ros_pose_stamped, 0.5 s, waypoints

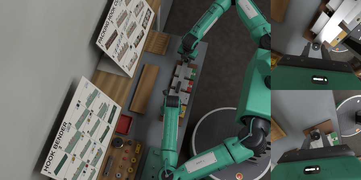R 466 -248 58, 0 0 -100, -98 22 0, 38. L 460 131 58, 0 0 -100, -90 -44 0, 38. Base. Camera 387 742 1755, 17 -38 -91, -95 -31 -4
right_pose: {position: {x: 0.4658, y: -0.2482, z: 0.0576}, orientation: {x: -0.626, y: 0.780, z: 0.000, w: 0.001}}
right_gripper: {position: 0.0378}
left_pose: {position: {x: 0.4604, y: 0.1308, z: 0.0578}, orientation: {x: 0.849, y: -0.529, z: -0.001, w: 0.002}}
left_gripper: {position: 0.0381}
base: {forward: 0.0000, left: 0.0000, turn_left: 0.000}

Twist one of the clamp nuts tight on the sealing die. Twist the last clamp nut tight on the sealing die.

right_pose: {position: {x: 0.4661, y: -0.2485, z: 0.0574}, orientation: {x: -0.931, y: 0.364, z: 0.002, w: 0.001}}
left_pose: {position: {x: 0.4601, y: 0.1309, z: 0.0567}, orientation: {x: 0.999, y: -0.038, z: -0.001, w: 0.000}}
base: {forward: 0.0000, left: -0.0001, turn_left: 0.000}
